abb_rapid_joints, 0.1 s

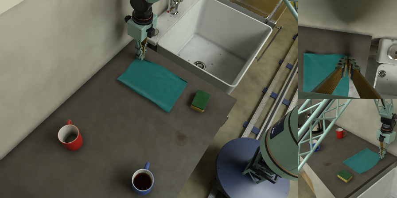R joints -6 51 91 0 38 8, 885 92 26, 0 0 -100, -3 -100 0, 1. Torso joints 160. Base. Camera 432 779 971, 24 -45 -86, -82 -57 6
MoveAbsJ [-6.1,50.7,90.8,0.0,38.4,7.7], vmax, fine, tool0;
g_MoveTo 1.3;
Set_torso [159.9];
Set_base [0.0,0.0,0.0];

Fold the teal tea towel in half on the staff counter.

MoveAbsJ [-6.0,50.4,90.7,0.0,38.8,7.6], vmax, fine, tool0;
g_MoveTo 0.0;
Set_base [0.0,-0.1,0.0];
